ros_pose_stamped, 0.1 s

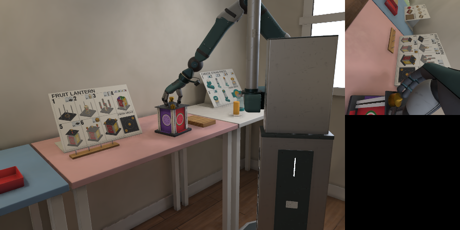R 47 559 168, 27 11 -96, -39 92 0, 32, tips 15 23 125, 21 71 125, 4 70 125. Base. Camera -1225 225 437, 94 25 -24, 25 -97 -4
pose: {position: {x: 0.0470, y: 0.5590, z: 0.1681}, orientation: {x: -0.195, y: 0.970, z: 0.029, w: 0.145}}
gripper: {position: 0.0319}
thumb: {thumb_x: 0.0153, thumb_y: 0.0234, thumb_z: 0.1245}
index: {index_x: 0.0214, index_y: 0.0706, index_z: 0.1252}
middle: {middle_x: 0.0043, middle_y: 0.0700, middle_z: 0.1252}
base: {forward: 0.0000, left: 0.0000, turn_left: 0.000}

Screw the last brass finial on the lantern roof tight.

pose: {position: {x: 0.0469, y: 0.5593, z: 0.1679}, orientation: {x: -0.194, y: 0.970, z: 0.029, w: 0.146}}
gripper: {position: 0.0251}
thumb: {thumb_x: 0.0153, thumb_y: 0.0294, thumb_z: 0.1245}
index: {index_x: 0.0214, index_y: 0.0667, index_z: 0.1252}
middle: {middle_x: 0.0043, middle_y: 0.0650, middle_z: 0.1252}
